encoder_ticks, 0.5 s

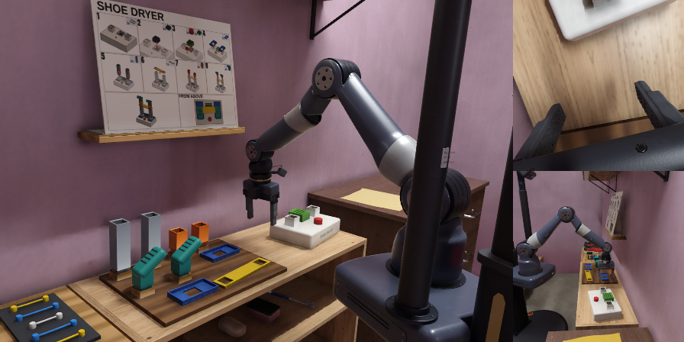R joints -19 55 69 -8 55 86, 582 158 817, 5 -10 -99, -88 -47 1, 83. Torso joints 465. Base. Camera -557 690 1227, 89 -40 -20, -40 -92 5
1827,2673,2838,1960,2677,3025,83,465,0,0,2048

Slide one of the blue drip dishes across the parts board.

1729,2715,2804,2045,2674,3096,83,465,0,0,2048
